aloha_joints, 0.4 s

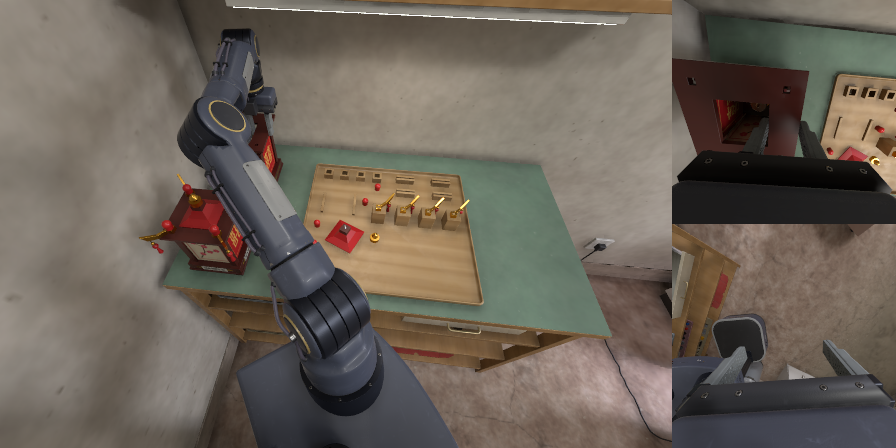R joints 28 1 1 83 -18 87 -28, 342 -463 348, 0 0 -100, 0 -100 0, 110. L joints 102 43 61 42 -48 90 -10, 143 783 202, 0 0 -100, 82 -57 0, 42. Torso joints 480. Base. Head 62 55. Camera 5 65 723, 27 51 -82, 88 -47 0
[1.781, 0.756, 1.060, 0.736, -0.830, 1.573, -0.175, 0.38, 0.484, 0.017, 0.012, 1.447, -0.311, 1.517, -0.480, 1.00, 0.480, 0.000, 0.000, 0.000, 1.081, 0.959]

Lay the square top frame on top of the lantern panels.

[1.785, 0.757, 1.058, 0.750, -0.830, 1.560, -0.171, 0.29, 0.484, 0.017, 0.012, 1.447, -0.311, 1.517, -0.480, 1.00, 0.480, 0.000, 0.000, 0.000, 1.081, 0.959]
